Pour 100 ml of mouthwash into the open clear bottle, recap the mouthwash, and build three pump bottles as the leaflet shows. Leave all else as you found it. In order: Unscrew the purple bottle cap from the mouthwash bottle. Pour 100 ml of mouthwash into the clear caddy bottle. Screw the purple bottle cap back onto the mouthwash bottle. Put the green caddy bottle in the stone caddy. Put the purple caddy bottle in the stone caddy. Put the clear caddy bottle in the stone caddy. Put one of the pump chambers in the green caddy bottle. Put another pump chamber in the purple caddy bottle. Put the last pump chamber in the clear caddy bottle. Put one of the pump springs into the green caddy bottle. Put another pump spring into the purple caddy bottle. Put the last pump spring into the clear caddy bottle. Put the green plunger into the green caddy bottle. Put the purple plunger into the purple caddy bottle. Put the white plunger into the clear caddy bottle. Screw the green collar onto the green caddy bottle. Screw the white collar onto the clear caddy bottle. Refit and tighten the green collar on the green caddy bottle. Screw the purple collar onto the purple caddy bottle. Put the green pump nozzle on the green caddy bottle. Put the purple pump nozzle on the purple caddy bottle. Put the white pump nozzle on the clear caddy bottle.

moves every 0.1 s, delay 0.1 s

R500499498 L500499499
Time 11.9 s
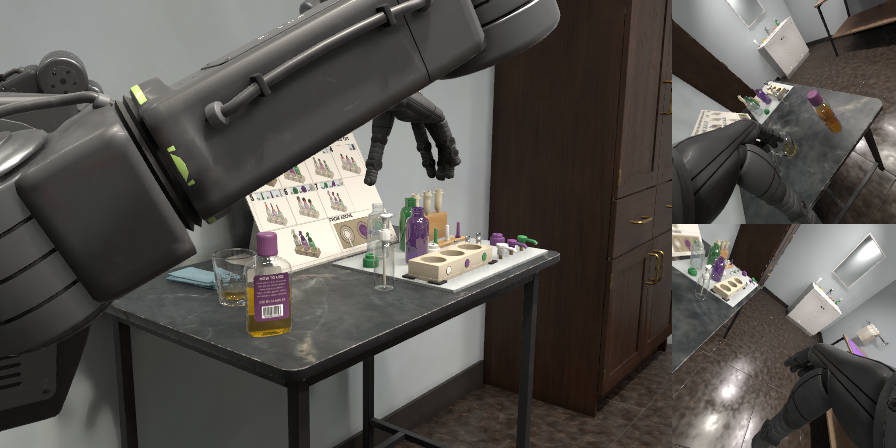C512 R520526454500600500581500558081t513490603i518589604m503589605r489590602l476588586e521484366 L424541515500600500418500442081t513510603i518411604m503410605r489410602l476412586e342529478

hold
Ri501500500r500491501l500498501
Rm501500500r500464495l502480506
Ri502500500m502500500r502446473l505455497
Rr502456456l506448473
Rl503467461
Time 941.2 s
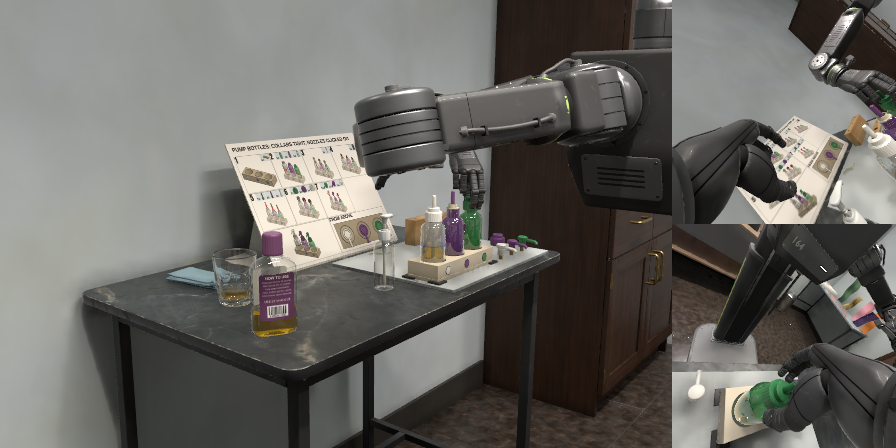C512 R571562615500600500513500401043t512512605i520567605m505567606r492534556l482532549e636500644 L520542570492577564509564424025t506479604i517421605m505463553r491464547l483465542e519513451

hold
hold
hold
hold
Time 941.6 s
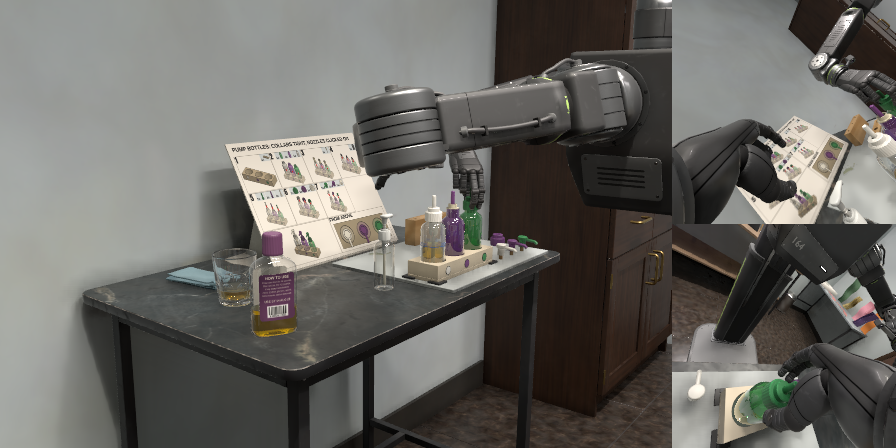C512 R571562615500600500513500401043t512512605i520567605m505567606r492534556l482532549e636500644 L520542570492577564509564424025t506479604i517421605m505463553r491464547l483465542e519513451

hold
Rt500501500i500499500m501499500
Rt500505500i500494500m501495500
Ri500495500
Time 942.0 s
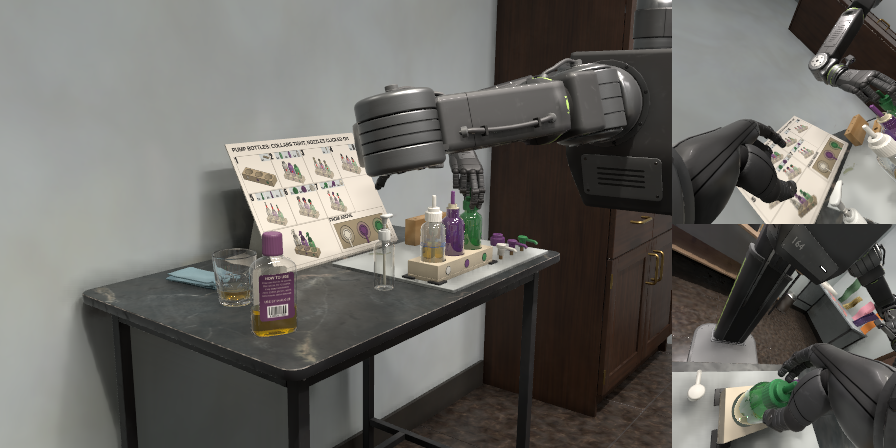C512 R571562615500600500513500401041t512513605i520566606m506566606r492534556l482532549e636500644 L520542570492577564509564424025t506479604i517421605m505463553r491464547l483465542e519513451

Rt500505500i500495500m500494500
Rt500504500i500494500m500494500
Rt500504500
Rt500502500
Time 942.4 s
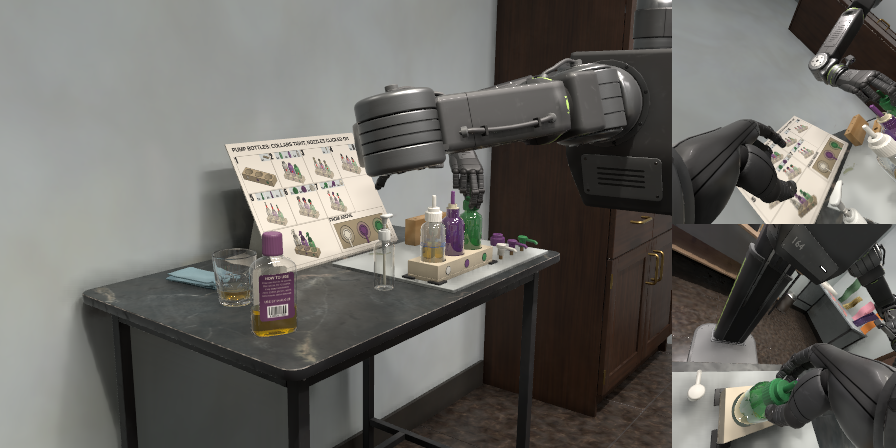C512 R571562615500600500513500401030t512517605i520559606m506559606r492534556l482532549e636500644 L520542570492577564509564424025t506479604i517421605m505463553r491464547l483465542e519513451

Rt502523493i499490497m499490496r500500499l500501499
Rt505541481i498481493m499481491r500500497l500501498
Rt506546474i497477490m499478488l501500498
Rt505540479i498479492m499479490l501500498
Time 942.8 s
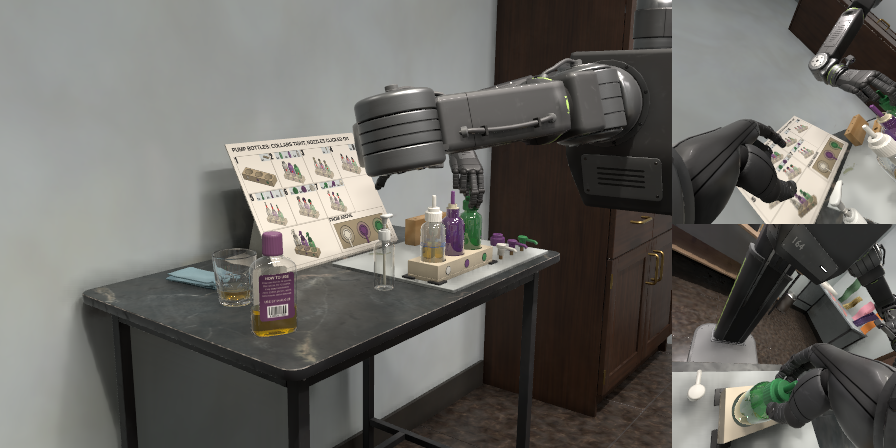C512 R571562615500600500513500401025t513520604i519558605m507559605r492534553l482533548e636500644 L520542570492577564509564424025t506479604i517421605m505463553r491464547l483465542e519513451

R501500500t505538482r500500498l501500498
R501501500t505531487i499484495m496483493r500500498
R501503500t505523493i497489497m498487496r500500498l500500498
R502505500t504515497i497494499m498491498r500500498l500500498
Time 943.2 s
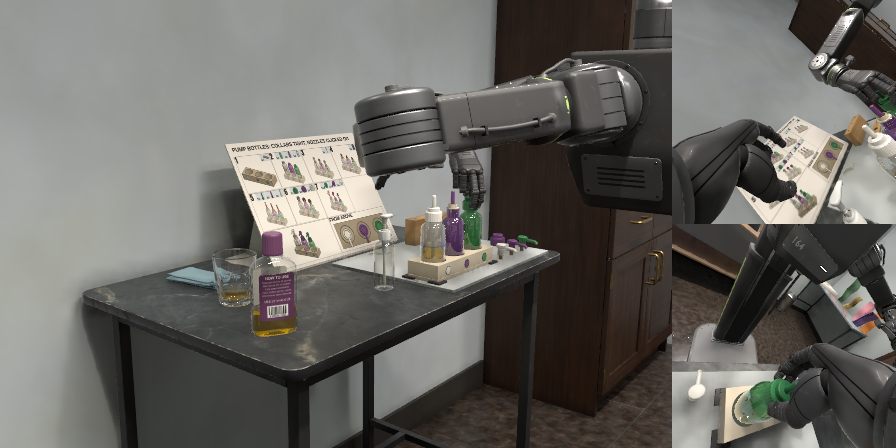C512 R571562615500600500513500401025t512520604i522557605m506559605r492533551l483533546e636500644 L520542570492577564509564424025t506479604i517421605m505463553r491464547l483465542e519513451

R501506500500507501500t503510498i498496499m499494498r500500498
R501505500500518501500t502509498i499496499r500500498l500500498
R500505501500535500500t502508498i499497499m500496499r500501498l500501499e527497504
R500505501500552500500t502510498i499496499m500495499l500501500e540495505
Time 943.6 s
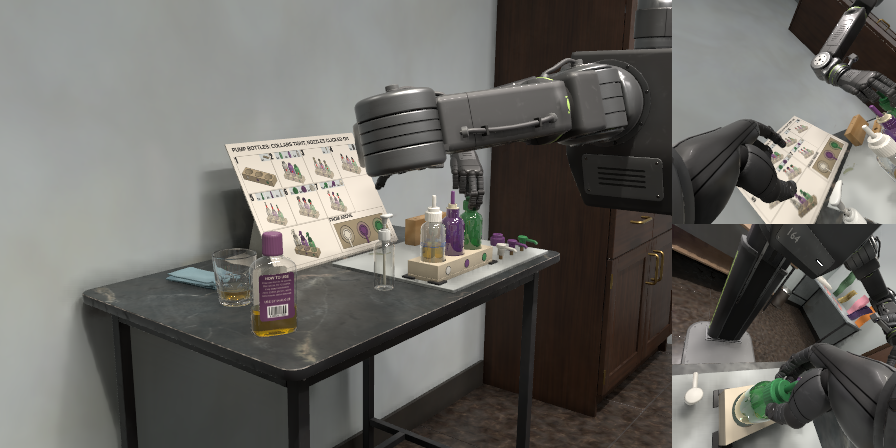C512 R571563615500600500497500400027t513518604i520558605m506558605r492534549l482533544e640500645 L520542570492577564509564424025t506479604i517421605m505463553r491464547l483465542e519513451

R501504501500564500500t502521495i498490498m499490498r499502500e545488503
R501503501500570501500t504535486i498482495m499483493e544481500
R501502501500568502500t507547473i497474490m499475488l500501500
R500502500499561502500t506545475i497476490m499476488r500501499
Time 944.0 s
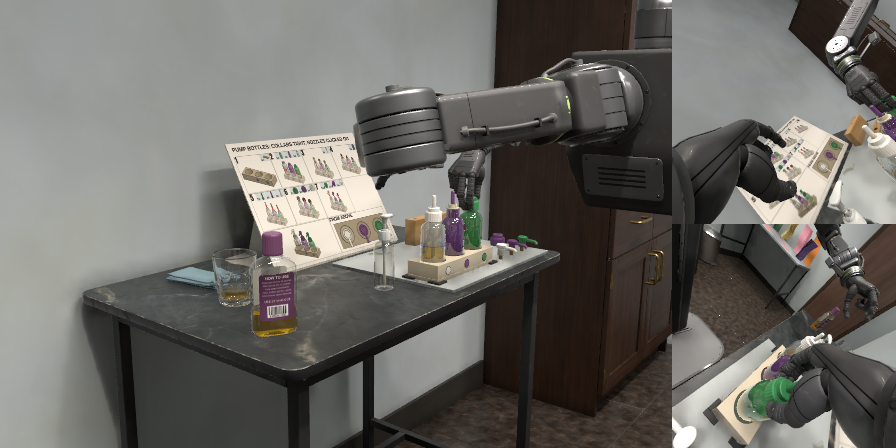C512 R571563616502600502431503427025t514520604i519557605m504558605r491535549l482534544e653494645 L520542570492577564509564424025t506479604i517421605m505463553r491464547l483465542e519513451

R501502500499555502500t505541478i498478491m500478490l500501499e511469493
R502503499498551502500t501536483i501480493m501482492e507484496
R502503498499551502500t499530489i498485496m499486495r500500499
R501503499499553502500t498522493i499489497m499490497r500501498l500500499
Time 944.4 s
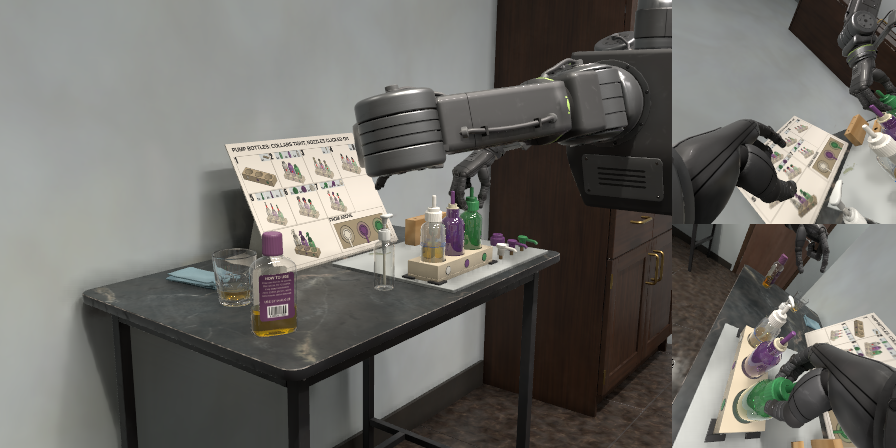C512 R571563615502600501403502478025t513520604i520557605m505558605r492536548l482535543e657488644 L520542570492577564509564424025t506479604i517421605m505463553r491464547l483465542e519513451

R500502501500560502500t499513497i499494499m500493499
R500502502501567503500t501509498i499495499m501494499e473517504
R500502502501571503500t503507499i499496499m501495499e453509499
R500502501501570503500t503506499i499497499r500499501l500500501e438492492
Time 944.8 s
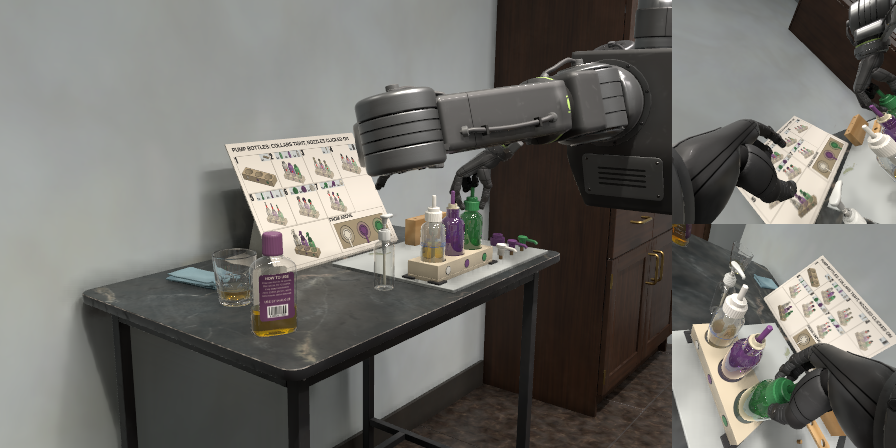C512 R571564616502600499411502545027t511519604i520557605m506559605r492537546l482535542e651492645 L520542570492577564509564424025t506479604i517421605m505463553r491464547l483465542e519513451

R500502500501553502500t503511498i499496499m500493498r500499502e446486490
R501501500502532501500t503520495i498491498m499489497l501499502
Rt505532488i498485496m499483494
R502501500501505500500t506540481i497480493m499479491
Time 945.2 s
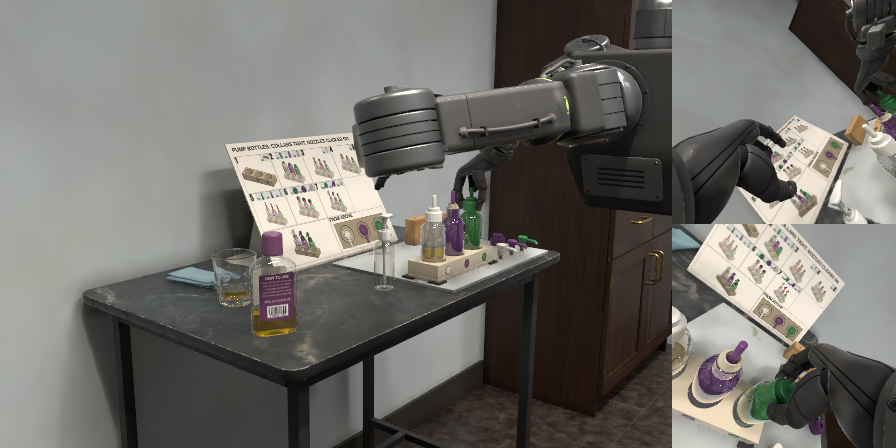C512 R571564615500600500440500580026t512519604i520557605m505558605r492536548l482534544e638489642 L520542570492577564509564424025t506479604i517421605m505463553r491464547l483465542e519513451

Rt506538482i497481493m499480491r500500499l500501499
Rt505534485i497483494m499482492
Rt504530489i498485495m498484494
Rt503521494i499490497m499489496r500501499
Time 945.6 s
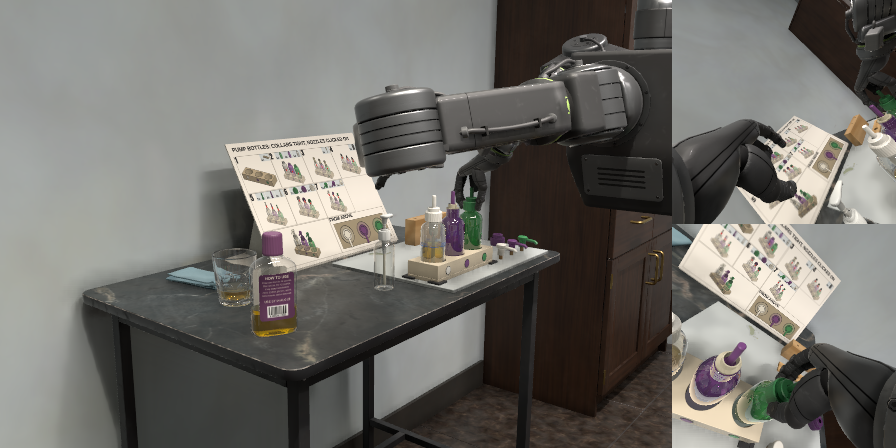C512 R571564615500600500441500581025t512520604i519557605m506558605r492536547l482535543e637489642 L520542570492577564509564424025t506479604i517421605m505463553r491464547l483465542e519513451

Rt503517495i499492498m499490497
Rt503513497i499494499m499493498
Rt502510498i499496499m500494498
Rt501507499i500497499m500496499
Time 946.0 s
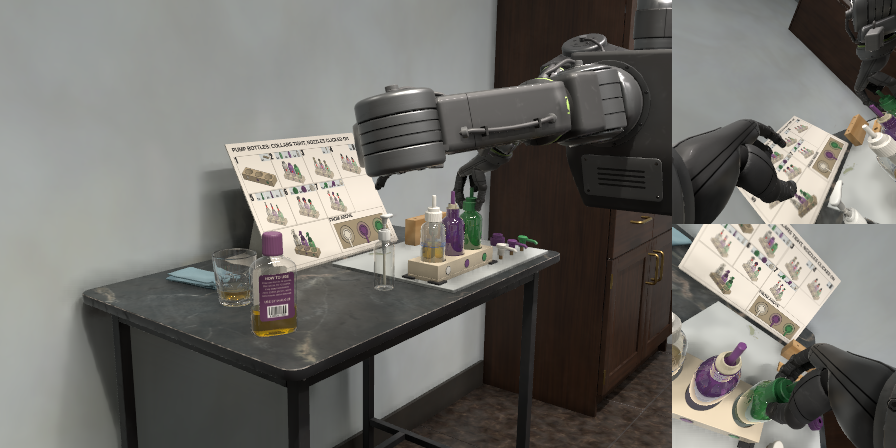C512 R571564615500600500441500581027t513519604i520557605m505559605r492537547l482535543e637489642 L520542570492577564509564424025t506479604i517421605m505463553r491464547l483465542e519513451

R502498500t500503500i500499500m500498500e500496499
R502494500500499500500t500501500i500501500m500501500e501491498
R501493500500494500500t500500499m500501500e506490499
R501495500500487500500t500499500i500502500m500502500e512494501
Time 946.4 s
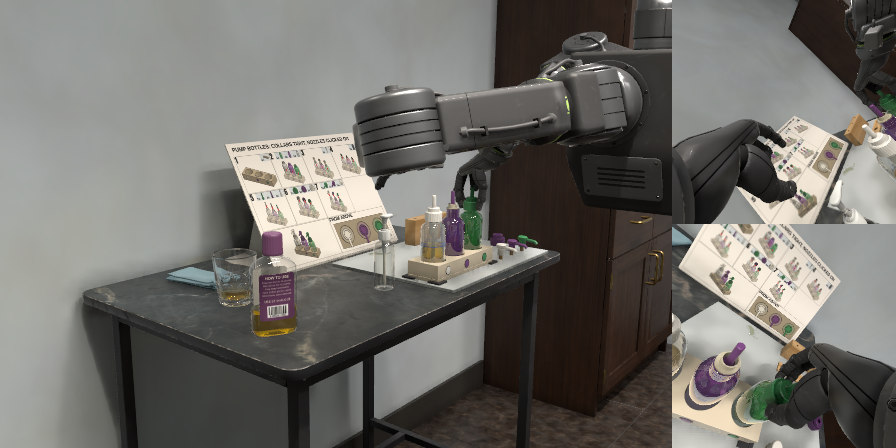C512 R571563616500600500439500580030t513517604i520559605m505560606r492537547l482535543e638487642 L520542570492577564509564424025t506479604i517421605m505463553r491464547l483465542e519513451

R501497500500470500500t500498500i500502500m500502500
R501499499500454500500t500495500i500505500m500505500r500499501l500500501e546515509
R501499500500441500500t500494500i500507500m500506500r500498503l500498502e555523509
R502500500500435500500t500496500r500497504l500499502e553526507
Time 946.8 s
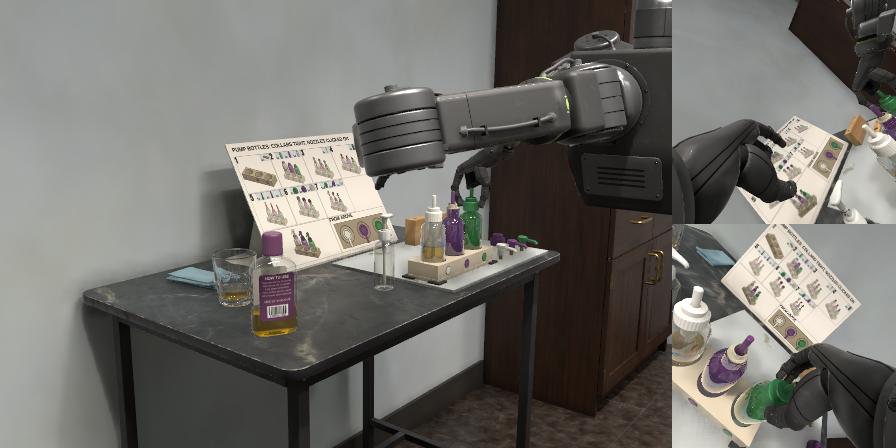C512 R571562615502600500412501548039t513513604i520564605m505565606r492536548l482535544e649489644 L520542570492577564509564424025t506479604i517421605m505463553r491464547l483465542e519513451

R502499501500435501500r500499505l500498504e541518503
R501499500499437501500m500501499
R500498501499440502500r500500502l500500502e509505500
R498497501499442503500r500500502l501500501
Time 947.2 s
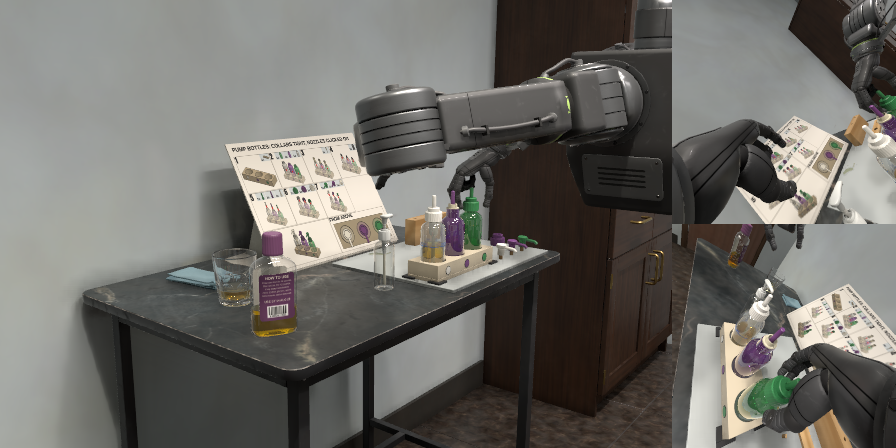C512 R572563615503600501402503479043t513511604i520567605m505567605r492534553l482533548e659493645 L520542570492577564509564424025t506479604i517421605m505463553r491464547l483465542e519513451

R498497501498441503500l501500501
R499498500498438502500r500500502
R500498498498435501500l500500501
R500498497498432501500l500500502e458519501
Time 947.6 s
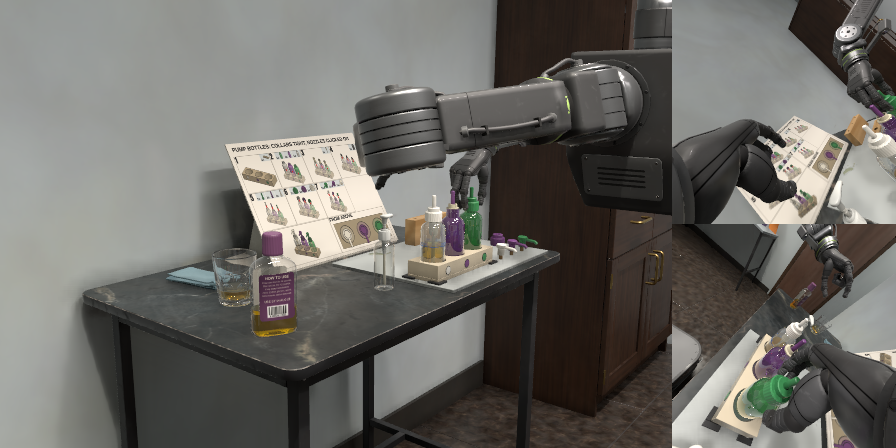C512 R571563616501600502436502423043t513511604i520567605m505567605r492534555l482533549e654499646 L520542570492577564509564424025t506479604i517421605m505463553r491464547l483465542e519513451

R500498497498432500500
R501498497498431500500e442499493
R501499498498440500500e446488490
R501498499499459500500
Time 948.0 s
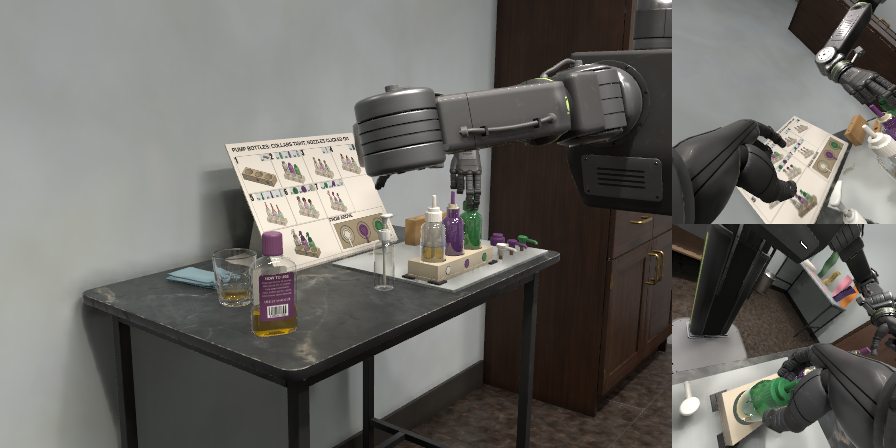C512 R571562615500600500505500400043t513511604i520567605m505567605r492534555l482533550e638501645 L520542570492577564509564424025t506479604i517421605m505463553r491464547l483465542e519513451

hold
hold
hold
hold
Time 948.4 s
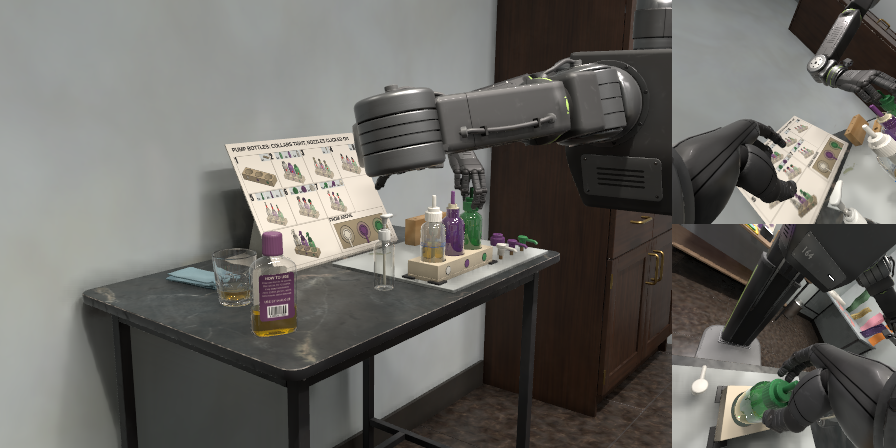C512 R571562615500600500523500403043t513511604i520567605m505567605r492534555l482533550e634499643 L520542570492577564509564424025t506479604i517421605m505463553r491464547l483465542e519513451

hold
hold
hold
hold
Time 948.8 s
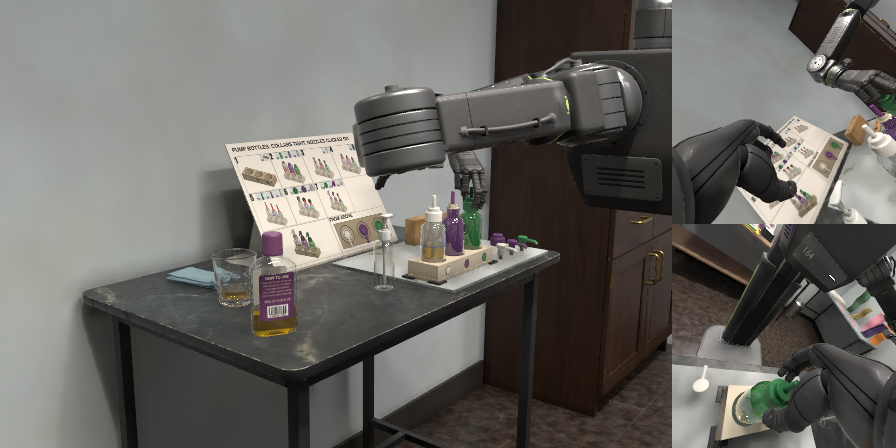C512 R571562615500600500523500403043t513511604i520567605m505567605r492534555l482533550e634499643 L520542570492577564509564424025t506479604i517421605m505463553r491464547l483465542e519513451

hold
hold
hold
hold
